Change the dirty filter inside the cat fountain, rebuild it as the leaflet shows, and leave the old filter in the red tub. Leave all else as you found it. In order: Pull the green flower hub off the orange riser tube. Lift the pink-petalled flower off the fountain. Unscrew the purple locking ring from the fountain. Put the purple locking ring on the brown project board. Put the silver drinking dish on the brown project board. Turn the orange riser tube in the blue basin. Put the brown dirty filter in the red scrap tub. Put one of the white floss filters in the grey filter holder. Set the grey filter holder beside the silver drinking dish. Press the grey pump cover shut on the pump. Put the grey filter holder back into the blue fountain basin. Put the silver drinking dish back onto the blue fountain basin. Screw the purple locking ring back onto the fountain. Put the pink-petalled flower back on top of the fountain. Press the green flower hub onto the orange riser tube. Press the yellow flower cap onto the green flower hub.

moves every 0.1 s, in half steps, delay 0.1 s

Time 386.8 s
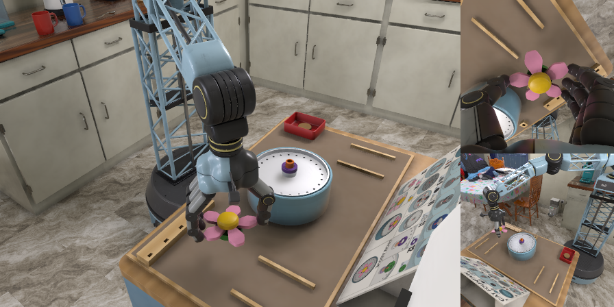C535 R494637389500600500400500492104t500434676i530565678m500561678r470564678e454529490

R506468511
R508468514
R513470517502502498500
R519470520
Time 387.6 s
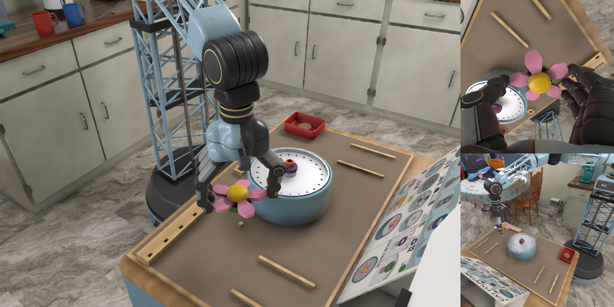C535 R500625397500600500400500494104t500434676i530565678m500561678r470564678e448515491

R529482532
R527486531500502500500
R527492531
R527496533
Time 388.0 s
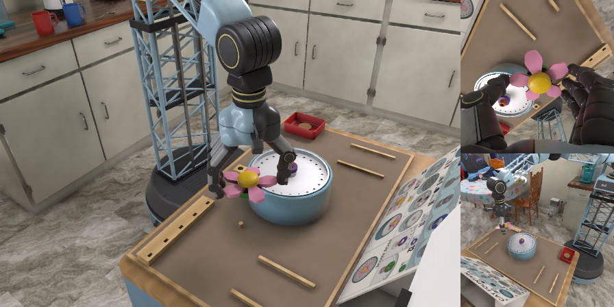C535 R506622403500600499400500495104t500434676i530565678m500561678r470564678e446509492

R527498533502502498500
R527496533
R527498533
R527498533500502500500
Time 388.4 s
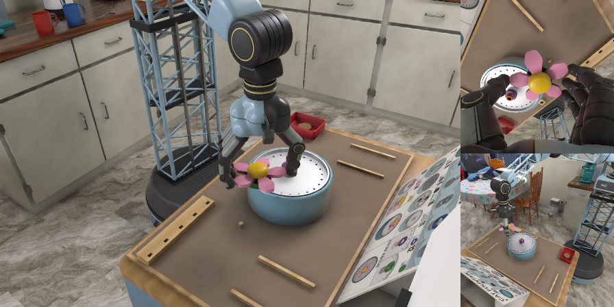C535 R511622410500600500400500496104t500434676i530565678m500561678r470564678e446506493

R525498533
R525496533e508478503
R525498533
R527498531502502500500
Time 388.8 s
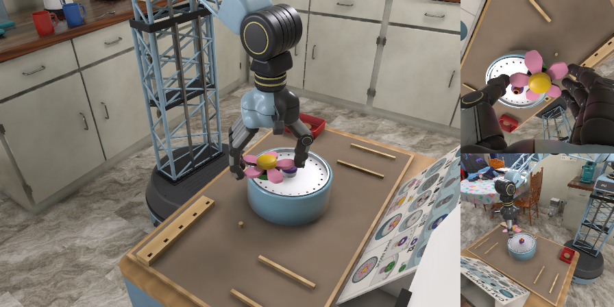C535 R516622416500600500400500497104t500434676i530565678m500561678r470564678e447502494

R525496529
R523498528500502500500
R523500528
R524500527
